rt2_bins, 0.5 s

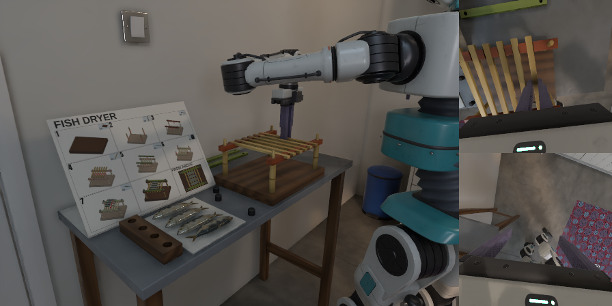R 339 -272 263, 0 0 -100, -77 -64 0, 128. L 411 264 141, 1 0 -100, 53 -85 1, 14. Base. Camera -530 732 412, 92 -25 -31, -27 -96 0

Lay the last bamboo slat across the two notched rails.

0 128 128 128 128 128 128 0 127 127 129 128 128 128 206 128 128 128
